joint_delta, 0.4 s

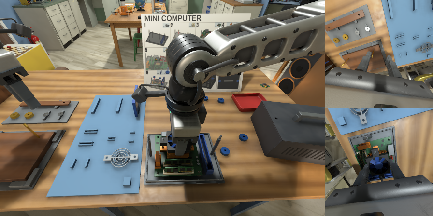R joints 109 29 -102 126 -78 79 7, 309 -67 70, 0 0 -100, 100 -7 0, 55. L joints 120 63 -107 106 -74 96 8, 409 300 147, 0 0 -100, -57 -82 0, 44. Torso joints 380. Base. Head -6 45. Camera 121 -8 371, 71 -7 -70, -10 -100 0

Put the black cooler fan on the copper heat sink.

R489496494499487499503499 B500500500
